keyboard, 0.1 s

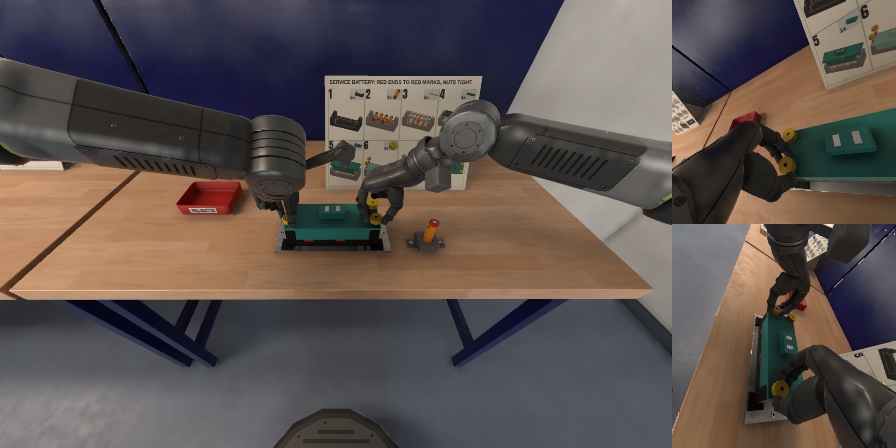R 86 327 344, 0 100 -1, -90 1 44, 17, tips 14 31 124, 24 63 125, 6 62 125, -10 43 56, -22 41 51. L -100 327 343, 1 100 1, 43 0 -90, 16, tips 15 -30 124, 25 -61 125, 5 -62 125, -10 -42 56, -22 -42 51. Base. Head 0 36. Camera 413, 0 71 70, 100 0 0

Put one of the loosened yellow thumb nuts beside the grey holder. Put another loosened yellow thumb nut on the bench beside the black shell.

R> d1 q11 x15 L> q11 x15
